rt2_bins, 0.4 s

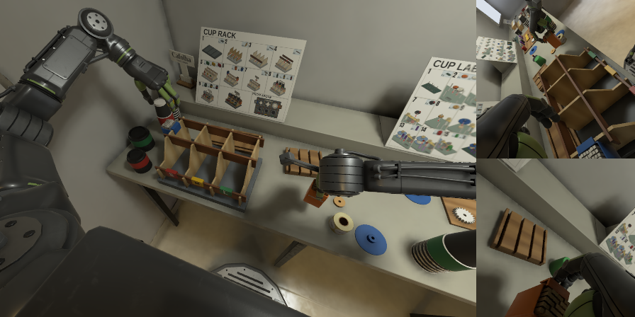R 414 -111 139, -2 -14 -99, 98 -19 0, 47, tips 15 15 124, 24 76 125, 6 77 125, -10 41 57, -22 41 52. L 475 425 248, 15 0 -99, -1 100 0, 71, tips 15 -3 125, 24 -90 125, 6 -89 125, -10 -40 66, -21 -39 59. Base. Head 20 52. Camera 94 28 599, 58 21 -79, 34 -94 0

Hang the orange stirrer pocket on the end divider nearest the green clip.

0 136 141 134 128 127 179 171 128 128 128 128 128 128 128 128 128 128 129 128 128 128 128 128 128 128 128 128 128 65 128 128 128 128 128 128 128 128 128 128 128 128 128 128 128 128 128 128 128 128
